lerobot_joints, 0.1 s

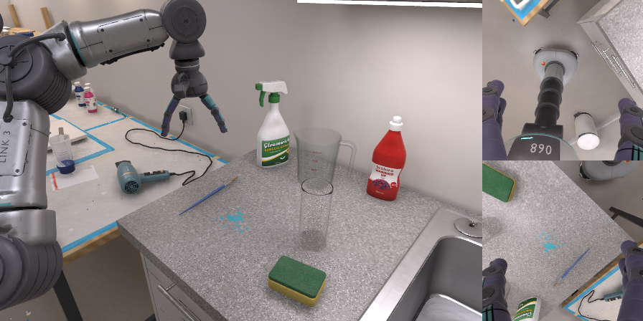R joints 140 -7 -85 79 -138 101 16, 253 -382 305, 0 0 -100, 0 100 0, 83, tips 0 -50 96, 8 49 97, -8 49 97. L joints 132 -12 82 39 130 111 -35, 323 -44 309, 0 0 -100, 0 -100 0, 83, tips 0 50 96, 8 -49 97, -8 -49 97. Torso joints 364. Camera -263 -460 525, 87 0 -48, -2 -100 -3
{"right_j1.pos": 139.7, "right_j2.pos": -7.0, "right_j3.pos": -84.9, "right_j4.pos": 78.7, "right_j5.pos": -138.5, "right_j6.pos": 100.6, "right_j7.pos": 15.9, "right_grip.pos": 100, "right_thumb_x.pos": 0.0, "right_thumb_y.pos": -49.8, "right_thumb_z.pos": 96.1, "right_index_x.pos": 7.6, "right_index_y.pos": 49.0, "right_index_z.pos": 96.9, "right_middle_x.pos": -7.6, "right_middle_y.pos": 49.0, "right_middle_z.pos": 96.9, "left_j1.pos": 131.9, "left_j2.pos": -11.9, "left_j3.pos": 82.2, "left_j4.pos": 38.8, "left_j5.pos": 129.6, "left_j6.pos": 111.1, "left_j7.pos": -34.5, "left_grip.pos": 100, "left_thumb_x.pos": 0.0, "left_thumb_y.pos": 50.0, "left_thumb_z.pos": 96.0, "left_index_x.pos": 7.6, "left_index_y.pos": -49.3, "left_index_z.pos": 96.7, "left_middle_x.pos": -7.6, "left_middle_y.pos": -49.3, "left_middle_z.pos": 96.7, "t1.pos": 363.6}

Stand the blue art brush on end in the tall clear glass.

{"right_j1.pos": 140.4, "right_j2.pos": -6.3, "right_j3.pos": -85.1, "right_j4.pos": 76.1, "right_j5.pos": -138.9, "right_j6.pos": 102.3, "right_j7.pos": 16.8, "right_grip.pos": 100, "right_thumb_x.pos": 0.0, "right_thumb_y.pos": -49.8, "right_thumb_z.pos": 96.1, "right_index_x.pos": 7.6, "right_index_y.pos": 49.0, "right_index_z.pos": 96.9, "right_middle_x.pos": -7.6, "right_middle_y.pos": 49.0, "right_middle_z.pos": 96.9, "left_j1.pos": 132.3, "left_j2.pos": -14.6, "left_j3.pos": 82.6, "left_j4.pos": 32.5, "left_j5.pos": 128.8, "left_j6.pos": 114.1, "left_j7.pos": -37.2, "left_grip.pos": 100, "left_thumb_x.pos": 0.0, "left_thumb_y.pos": 50.0, "left_thumb_z.pos": 96.0, "left_index_x.pos": 7.6, "left_index_y.pos": -49.3, "left_index_z.pos": 96.7, "left_middle_x.pos": -7.6, "left_middle_y.pos": -49.3, "left_middle_z.pos": 96.7, "t1.pos": 342.6}
